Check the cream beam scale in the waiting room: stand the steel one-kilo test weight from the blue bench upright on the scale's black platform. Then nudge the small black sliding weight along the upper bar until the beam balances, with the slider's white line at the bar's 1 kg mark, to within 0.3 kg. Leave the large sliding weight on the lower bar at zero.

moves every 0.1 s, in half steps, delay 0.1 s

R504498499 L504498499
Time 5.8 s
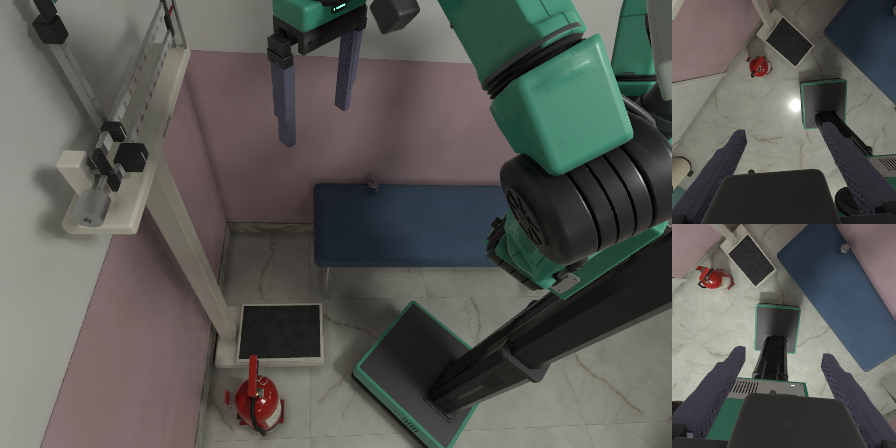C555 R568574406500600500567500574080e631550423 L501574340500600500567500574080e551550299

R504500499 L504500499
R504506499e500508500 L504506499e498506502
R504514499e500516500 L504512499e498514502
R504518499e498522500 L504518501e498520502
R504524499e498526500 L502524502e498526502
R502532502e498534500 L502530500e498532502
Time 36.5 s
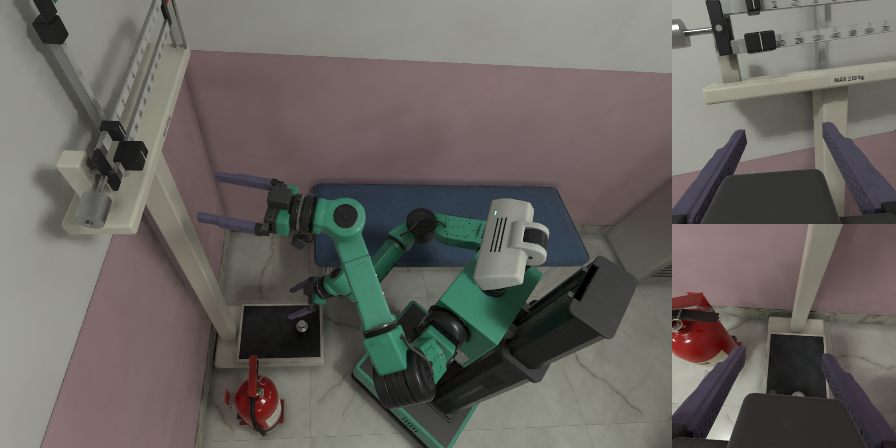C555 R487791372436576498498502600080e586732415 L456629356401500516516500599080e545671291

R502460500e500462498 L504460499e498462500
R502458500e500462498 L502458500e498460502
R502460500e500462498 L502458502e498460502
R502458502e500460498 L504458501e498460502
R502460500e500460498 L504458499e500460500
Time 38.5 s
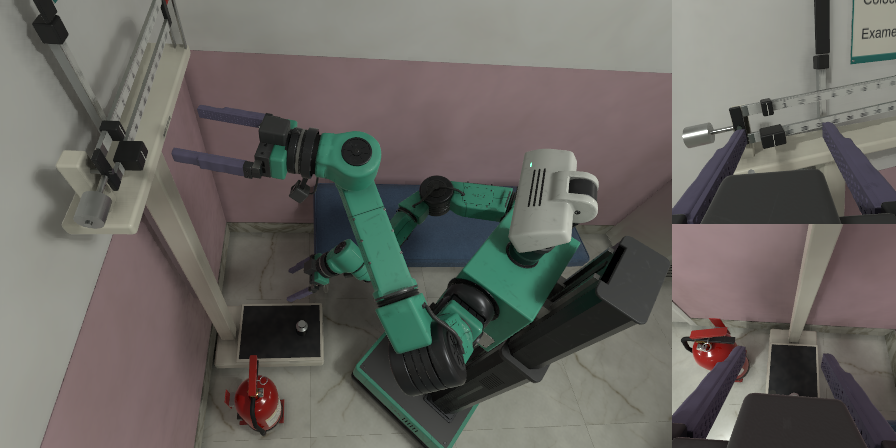C555 R487756372436576498498502600080e586695415 L456594356401500516516500599080e545634290

hold
R502498500 L490496502
L472496505
L451498509
L435498511e466506538
L439498511e466508538
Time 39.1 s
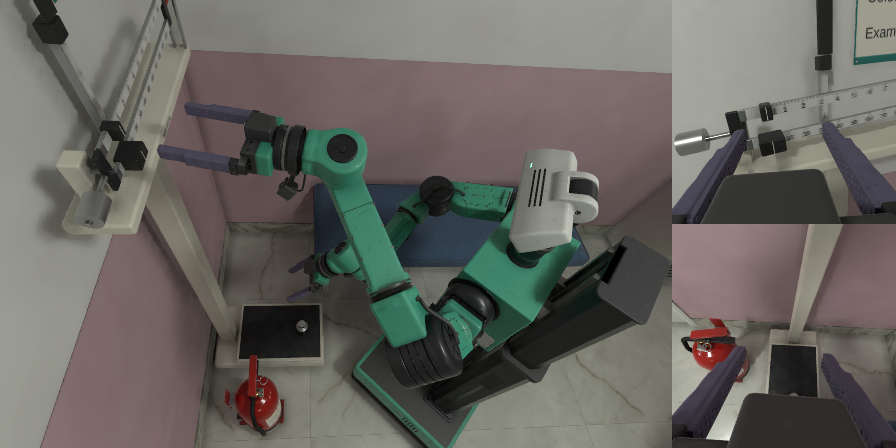C555 R487756372436576498498502600080e586695415 L449594356401500516516500599080e543633294

L451498509e476504535
L465494508e479504530
L475494508e478508526
L486494513500498502500e486504525
L497494517
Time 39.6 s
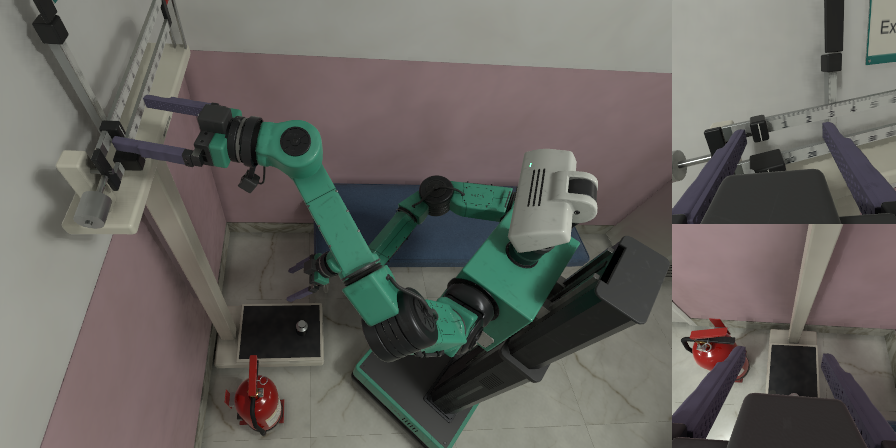C555 R487756372436576498498502600080e586695415 L435594359401501516516500599080e536635303

L503494520
L505494519e491502518
L506494521e489504520
L502494520e492504522
L503494520e493504519
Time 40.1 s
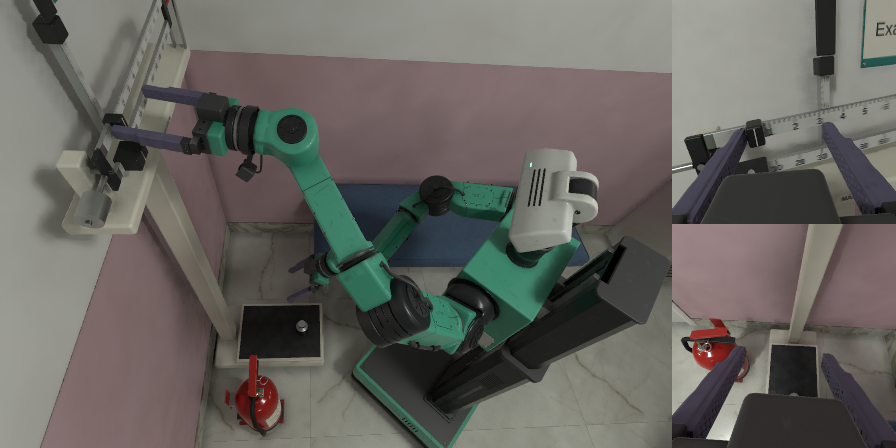C555 R487756372436576498498502600080e586695415 L434593365401500515515500599080e534635310

L503494518e493504517
L504496509
L507498503
L514498498
L521496494
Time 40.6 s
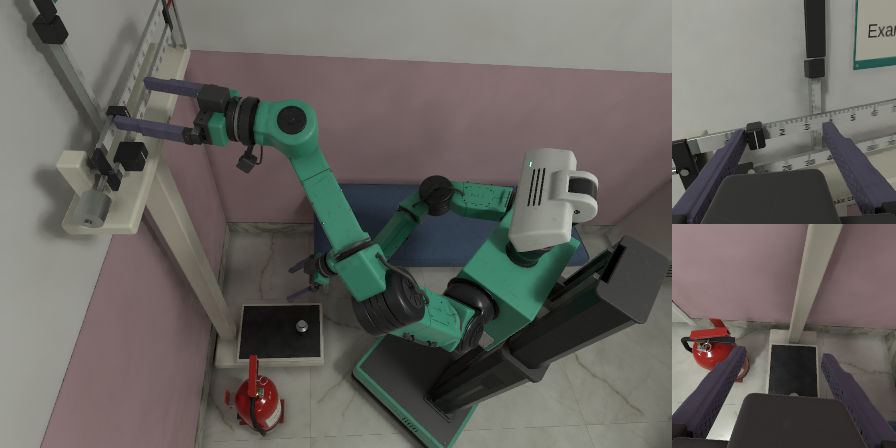C555 R487756372436576498498502600080e586695415 L434593368401500516516500599080e533635311

L531498490
L543500488e501508469
L558504484
L568506480
L570504480
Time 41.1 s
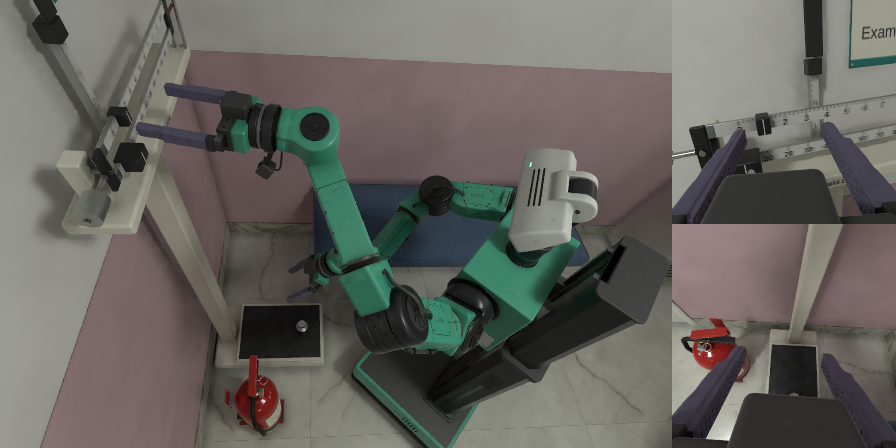C555 R487756372436576498498502600080e586695415 L444594365401500516516500599080e534636303

L564504481
R502498502 L547504488
L527502493
L514500498
hold
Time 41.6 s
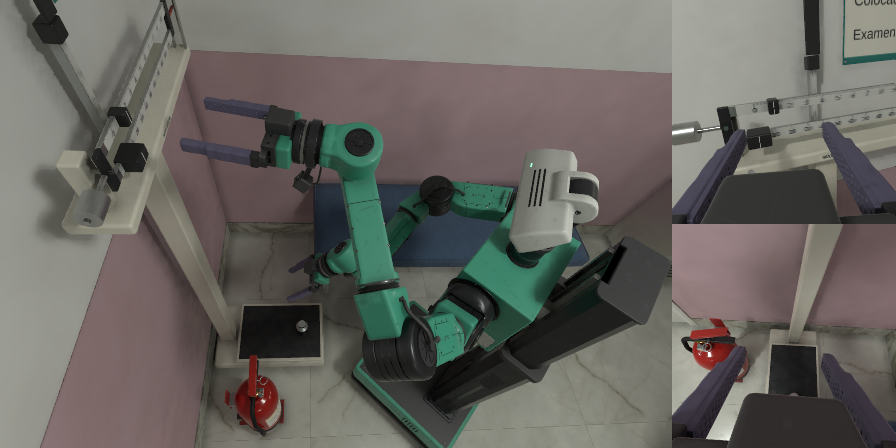C555 R487756373436576498498502600080e586695415 L458595361401500516516500599080e537638294

L504498499
hold
hold
hold
hold
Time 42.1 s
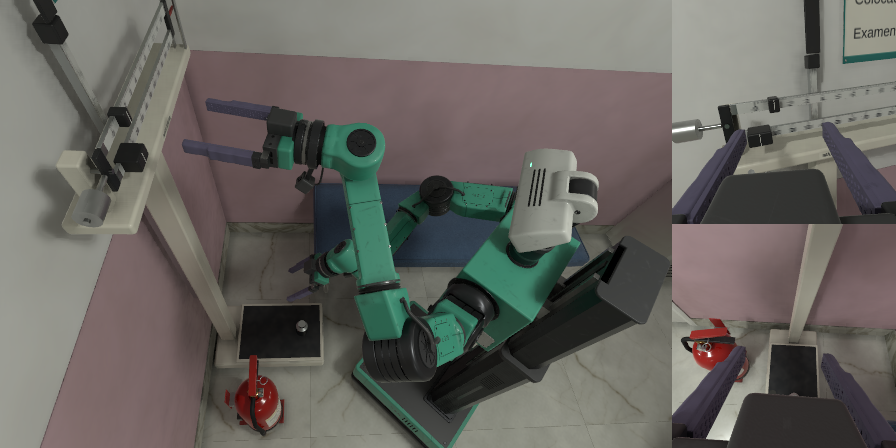C555 R487756372436576498498502600080e586695415 L458595361401500516516500599080e537638294

hold
hold
hold
hold
hold
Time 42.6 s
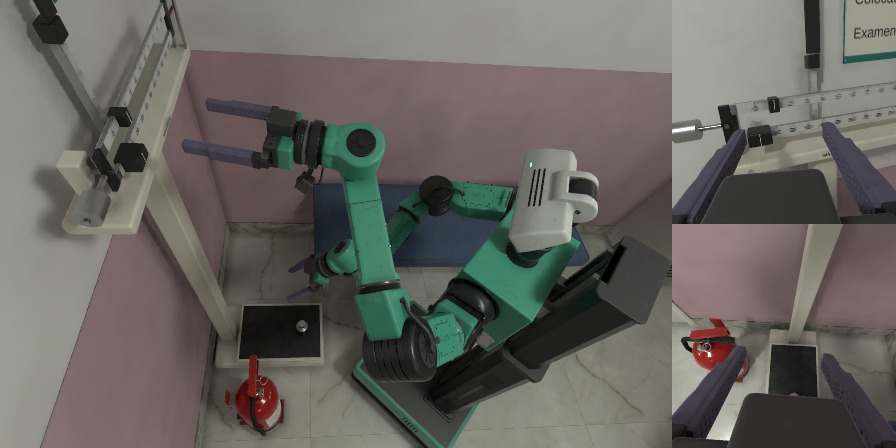C555 R487756373436576498498502600080e586695415 L458595361401500516516500599080e537638294

hold
hold
hold
hold
hold
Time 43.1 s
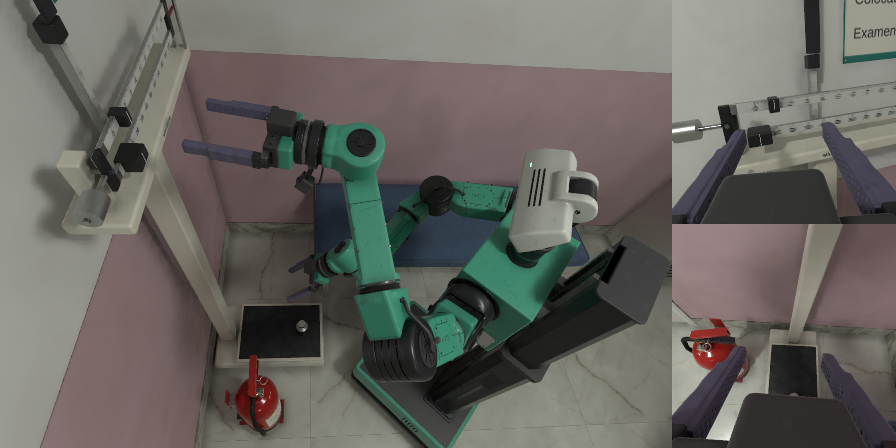C555 R487756373436576498498502600080e586695415 L458595361401500516516500599080e537638294

hold
hold
hold
hold
hold
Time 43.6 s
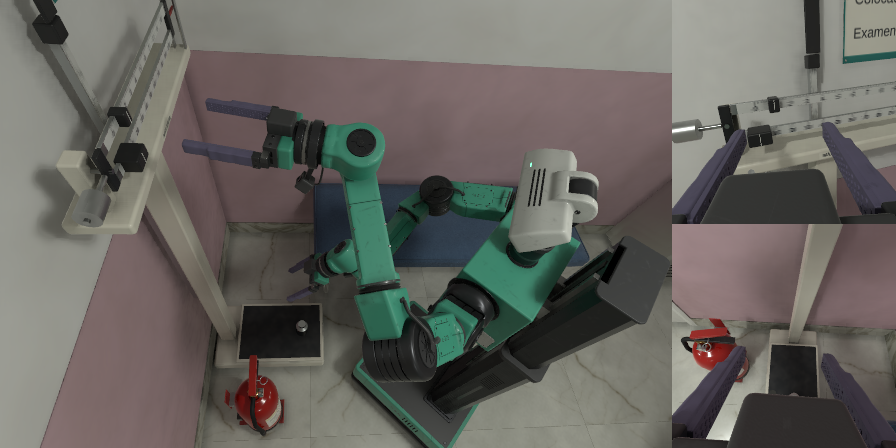C555 R487756373436576498498502600080e586695415 L458595361401500516516500599080e537638294

done
